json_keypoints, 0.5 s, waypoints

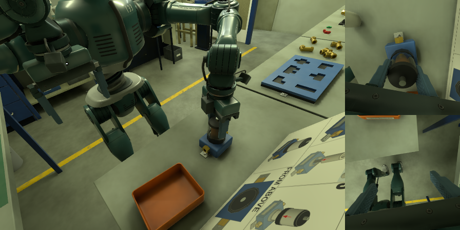R 302 -242 227, 0 0 -100, 0 -100 0, 110. L 514 13 81, 0 -1 -100, 89 -46 0, 50. Base. Camera 701 -312 455, -58 50 -65, 71 69 -10
{"right": {"points": [301.5, -241.9, 347.3, 301.6, -176.6, 227.4, 301.5, -306.6, 227.1]}, "left": {"points": [514.3, 14.2, 201.1, 544.9, -2.6, 81.1, 483.0, 29.6, 81.1]}, "base": [0.0, 0.0, 0.000]}

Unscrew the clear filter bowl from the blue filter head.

{"right": {"points": [301.8, -241.9, 347.2, 301.9, -176.6, 227.4, 301.7, -306.6, 227.1]}, "left": {"points": [513.8, 13.8, 201.1, 537.6, 30.9, 80.9, 489.0, -4.0, 81.3]}, "base": [0.8, 0.5, 0.000]}
